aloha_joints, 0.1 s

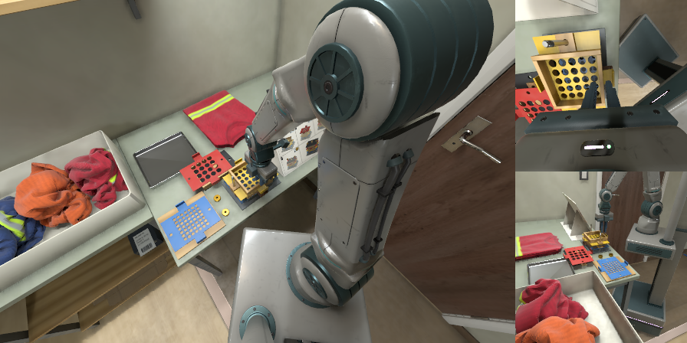R joints -40 13 -7 137 4 30 76, 336 182 112, 0 0 -100, -72 -69 0, 16. Torso joints 505. Base. Head 6 57. Camera -7 157 703, 54 5 -84, 10 -100 0
[-0.695, 0.225, -0.124, 2.388, 0.062, 0.530, 1.327, 0.15, 0.505, 0.000, 0.000, 0.000, 0.099, 1.000]

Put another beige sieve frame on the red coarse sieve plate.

[-0.692, 0.233, -0.123, 2.390, 0.065, 0.520, 1.324, 0.15, 0.505, 0.000, 0.000, 0.000, 0.098, 1.000]
